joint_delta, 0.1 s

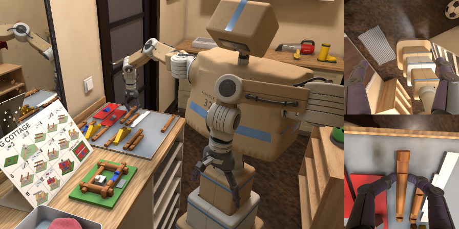R joints 83 113 -132 59 -46 26 -69, -53 -741 32, 0 0 -100, -42 91 0, 16, tips 0 -16 146, 0 17 146. L joints 119 19 -100 101 -84 26 -99, 375 163 273, 0 0 -100, 0 -100 0, 126, tips 0 75 146, 0 -74 147. Torso joints 517. Base. Camera 908 480 841, -65 -60 -48, -69 72 3

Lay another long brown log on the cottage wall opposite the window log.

R486514552506457488475485t500513494i500479491 L498500495503506497503500 T503 B500500500
